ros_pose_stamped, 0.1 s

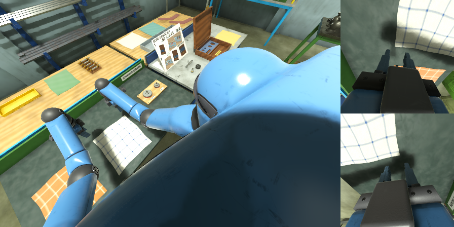R 640 -125 127, 0 0 -100, 100 0 0, 40. L 637 126 128, 0 -1 -100, -100 0 0, 40. Base. Camera 75 -46 805, 34 -37 -87, -74 -67 0
right_pose: {position: {x: 0.6398, y: -0.1250, z: 0.1266}, orientation: {x: -0.708, y: -0.706, z: -0.001, w: 0.001}}
right_gripper: {position: 0.0402}
left_pose: {position: {x: 0.6374, y: 0.1256, z: 0.1281}, orientation: {x: 0.708, y: -0.706, z: 0.004, w: 0.001}}
left_gripper: {position: 0.0397}
base: {forward: 0.0000, left: 0.0000, turn_left: 0.000}

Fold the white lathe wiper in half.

right_pose: {position: {x: 0.6400, y: -0.1265, z: 0.1264}, orientation: {x: -0.708, y: -0.706, z: -0.001, w: 0.002}}
left_pose: {position: {x: 0.6375, y: 0.1239, z: 0.1283}, orientation: {x: 0.708, y: -0.706, z: 0.003, w: 0.000}}
base: {forward: -0.0029, left: 0.0130, turn_left: 0.000}
